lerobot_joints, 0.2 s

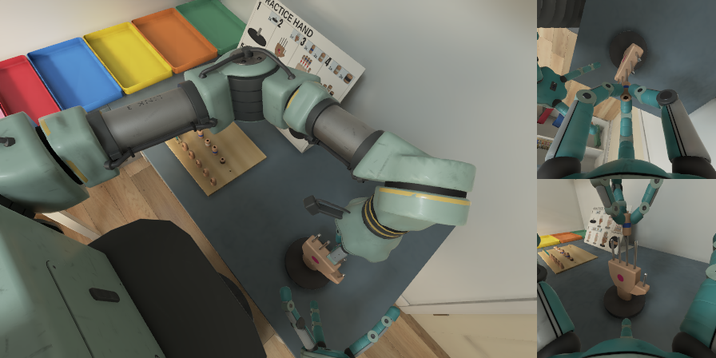R joints -26 42 -11 140 49 -11 107, 357 -147 164, 76 64 0, 56 -66 -50, 142, tips 0 -109 127, 96 55 129, -96 55 129. L joints 88 -1 -76 95 -138 130 109, 417 -94 235, 1 -2 -100, 50 87 -1, 10, tips 0 12 146, 11 -7 146, -13 -8 146. Torso joints 363. Base. Camera 199 -54 690, 38 29 -88, 75 -65 11
{"right_j1.pos": -26.4, "right_j2.pos": 41.6, "right_j3.pos": -11.0, "right_j4.pos": 140.1, "right_j5.pos": 48.8, "right_j6.pos": -11.1, "right_j7.pos": 107.2, "right_grip.pos": 100, "right_thumb_x.pos": 0.0, "right_thumb_y.pos": -109.1, "right_thumb_z.pos": 127.4, "right_index_x.pos": 95.6, "right_index_y.pos": 55.3, "right_index_z.pos": 128.6, "right_middle_x.pos": -95.6, "right_middle_y.pos": 55.2, "right_middle_z.pos": 128.6, "left_j1.pos": 88.2, "left_j2.pos": -0.5, "left_j3.pos": -75.6, "left_j4.pos": 95.1, "left_j5.pos": -138.4, "left_j6.pos": 129.6, "left_j7.pos": 108.6, "left_grip.pos": 7, "left_thumb_x.pos": 0.0, "left_thumb_y.pos": 11.6, "left_thumb_z.pos": 146.1, "left_index_x.pos": 11.3, "left_index_y.pos": -6.8, "left_index_z.pos": 145.8, "left_middle_x.pos": -12.8, "left_middle_y.pos": -7.7, "left_middle_z.pos": 146.4, "t1.pos": 363.1, "forward.pos": 0.0, "left.pos": 0.0, "turn_left.pos": 0.0}

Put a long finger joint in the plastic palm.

{"right_j1.pos": -26.4, "right_j2.pos": 41.6, "right_j3.pos": -11.0, "right_j4.pos": 140.1, "right_j5.pos": 48.8, "right_j6.pos": -11.1, "right_j7.pos": 107.2, "right_grip.pos": 100, "right_thumb_x.pos": 0.0, "right_thumb_y.pos": -109.2, "right_thumb_z.pos": 127.3, "right_index_x.pos": 95.3, "right_index_y.pos": 55.0, "right_index_z.pos": 128.9, "right_middle_x.pos": -95.3, "right_middle_y.pos": 55.0, "right_middle_z.pos": 128.9, "left_j1.pos": 87.6, "left_j2.pos": -0.6, "left_j3.pos": -76.0, "left_j4.pos": 95.2, "left_j5.pos": -138.7, "left_j6.pos": 129.2, "left_j7.pos": 108.7, "left_grip.pos": 0, "left_thumb_x.pos": -1.0, "left_thumb_y.pos": 1.8, "left_thumb_z.pos": 141.2, "left_index_x.pos": 1.3, "left_index_y.pos": -2.6, "left_index_z.pos": 140.8, "left_middle_x.pos": 2.0, "left_middle_y.pos": 2.0, "left_middle_z.pos": 136.9, "t1.pos": 363.1, "forward.pos": -0.1, "left.pos": 0.1, "turn_left.pos": 0.0}
